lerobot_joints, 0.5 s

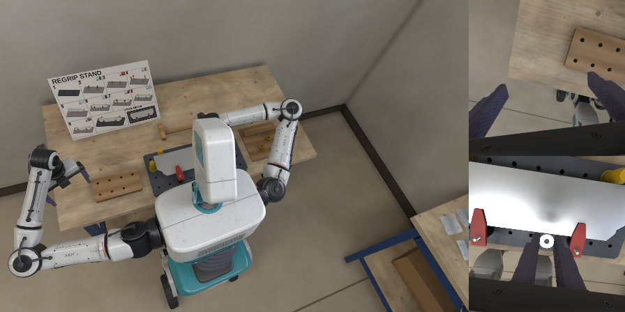R joints 113 39 -102 123 -73 83 -96, 349 -130 118, 0 -1 -100, -5 -100 1, 22. L joints 59 80 -33 113 96 -116 52, 354 422 169, 1 0 -100, 35 -94 0, 128. Torso joints 356. Base. Camera -234 197 1328, 39 -32 -87, -40 -90 15
{"right_j1.pos": 113.1, "right_j2.pos": 38.8, "right_j3.pos": -101.9, "right_j4.pos": 123.0, "right_j5.pos": -73.4, "right_j6.pos": 83.3, "right_j7.pos": -95.9, "right_grip.pos": 17, "left_j1.pos": 59.3, "left_j2.pos": 80.4, "left_j3.pos": -33.5, "left_j4.pos": 112.8, "left_j5.pos": 95.7, "left_j6.pos": -115.6, "left_j7.pos": 51.9, "left_grip.pos": 100, "t1.pos": 355.6, "forward.pos": 0.0, "left.pos": 0.0, "turn_left.pos": 0.0}

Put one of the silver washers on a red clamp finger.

{"right_j1.pos": 112.5, "right_j2.pos": 19.3, "right_j3.pos": -99.0, "right_j4.pos": 115.9, "right_j5.pos": -71.3, "right_j6.pos": 79.9, "right_j7.pos": -84.1, "right_grip.pos": 14, "left_j1.pos": 59.5, "left_j2.pos": 80.3, "left_j3.pos": -33.4, "left_j4.pos": 112.7, "left_j5.pos": 95.9, "left_j6.pos": -115.9, "left_j7.pos": 51.9, "left_grip.pos": 100, "t1.pos": 353.9, "forward.pos": 0.0, "left.pos": 0.0, "turn_left.pos": 0.0}
